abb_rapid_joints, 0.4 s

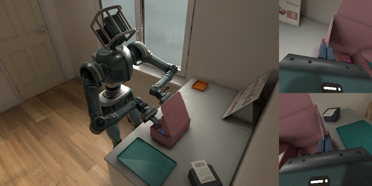R joints 56 32 -92 121 -16 -93 96, 488 -96 132, 94 -8 -33, -9 -100 -3, 2. L joints 51 37 -87 122 -19 -87 93, 493 108 133, 95 4 -32, 5 -100 5, 2. Torso joints 455. Base. Camera 905 -724 920, -55 60 -59, 76 65 -4
T_ROB_R: MoveAbsJ [55.6,32.5,-92.0,120.7,-15.7,-93.2,95.7], vmax, fine, tool0;
T_ROB_R: g_MoveTo 2.0;
T_ROB_L: MoveAbsJ [50.9,36.6,-86.9,121.9,-18.7,-86.8,92.6], vmax, fine, tool0;
T_ROB_L: g_MoveTo 1.9;
Set_torso [454.8];
Set_base [0.0,0.0,0.0];

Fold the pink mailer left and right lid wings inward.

T_ROB_R: MoveAbsJ [52.7,32.7,-99.3,117.3,-32.5,-92.0,102.1], vmax, fine, tool0;
T_ROB_R: g_MoveTo 0.2;
T_ROB_L: MoveAbsJ [46.9,37.4,-92.9,118.0,-35.9,-84.2,99.1], vmax, fine, tool0;
T_ROB_L: g_MoveTo 0.3;
Set_base [-0.1,0.2,0.0];
